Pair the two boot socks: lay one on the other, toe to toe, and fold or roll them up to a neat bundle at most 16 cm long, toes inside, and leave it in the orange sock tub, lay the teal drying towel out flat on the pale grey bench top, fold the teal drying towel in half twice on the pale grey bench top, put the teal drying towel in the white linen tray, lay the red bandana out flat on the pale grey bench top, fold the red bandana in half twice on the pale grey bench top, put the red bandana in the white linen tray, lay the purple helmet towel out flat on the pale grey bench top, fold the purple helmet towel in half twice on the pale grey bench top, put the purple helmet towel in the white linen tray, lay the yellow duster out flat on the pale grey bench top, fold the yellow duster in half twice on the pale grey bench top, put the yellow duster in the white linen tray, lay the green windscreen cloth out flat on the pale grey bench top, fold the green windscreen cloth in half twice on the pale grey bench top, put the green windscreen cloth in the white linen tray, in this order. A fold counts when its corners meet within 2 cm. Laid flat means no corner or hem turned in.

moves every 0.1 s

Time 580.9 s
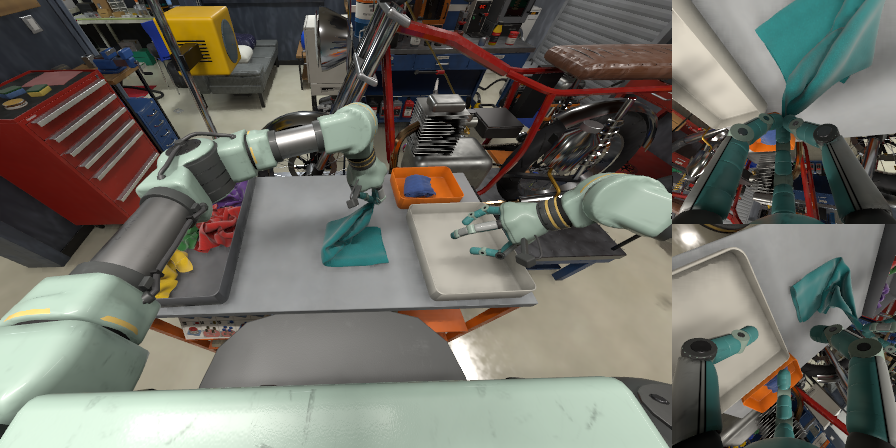C552 R578614327449582528450446567067t500459647i536521646m464521646e641557250 L523611359529594517405531493000t500507648i508495648m495496649e439562324 E499552

hold
hold
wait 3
R498498499 L497498499
R496497498499502503500 L492492499503499499500
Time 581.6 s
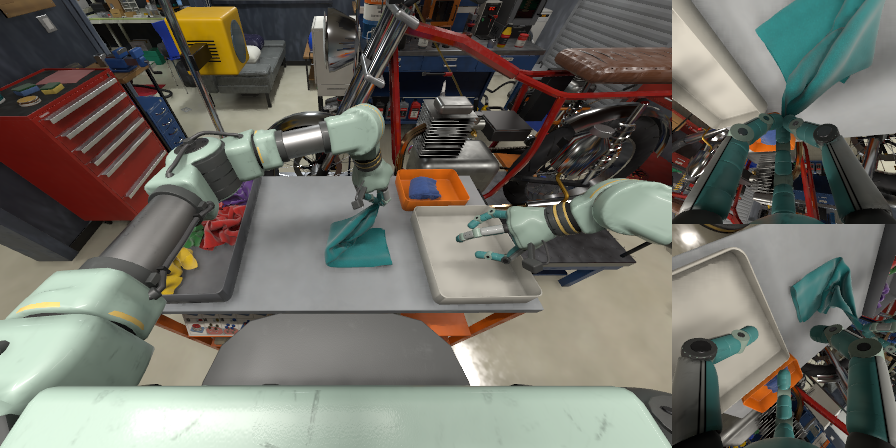C552 R580614325450582529451446569067t500459647i536521646m464521646e641557246 L526612358530594517405531495000t500507648i508495648m495496649e442562326 E500552

R494495498497504505500 L484485500505498499500
R490493497495507509500 L475474500509496498500
R487492497493509512500 L468466501511495498500
R484491497492511514500 L463461501514495497500
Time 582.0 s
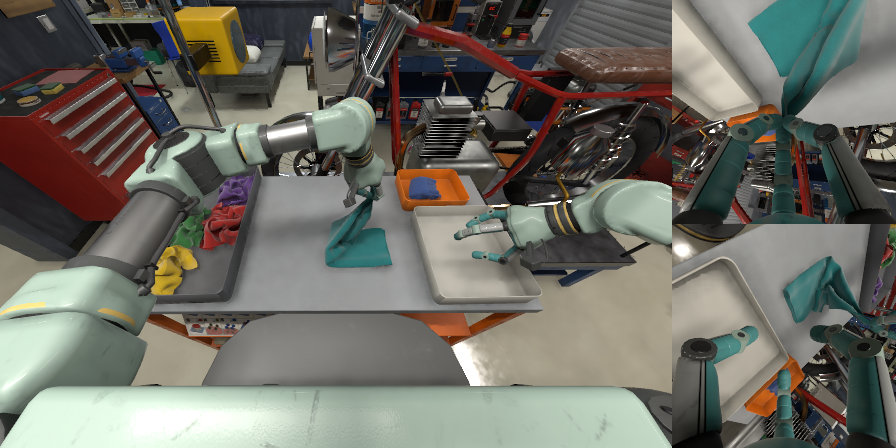C552 R578613325445579529460445574067t500459647i536521646m464521646e641557245 L520605358531592525406533494000t500507648i508495648m495496649e434559326 E500552

R483491497492512515500 L462460501514495497500
R482491497492512515500 L463460500514494497500
R481491497492511515500 L465460500514494498500
R480492497492511515500 L467459500514494498500
